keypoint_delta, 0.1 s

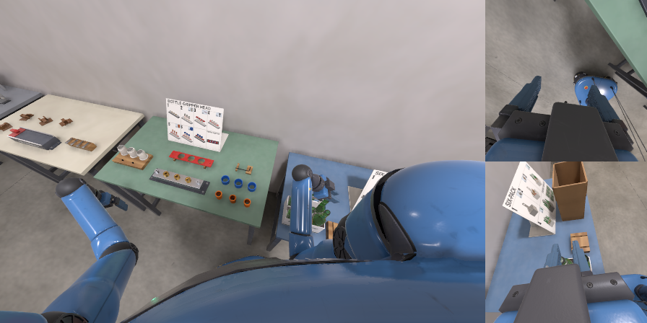R 407 666 297, 79 59 -17, -21 0 -98, 26. L -598 736 262, 0 100 0, 96 0 28, 94. Base. Head -16 54. Camera 988, 0 80 59, 100 0 0

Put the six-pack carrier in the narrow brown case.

R501500500500500499500500499 L501499500500501499500501499 B521523485
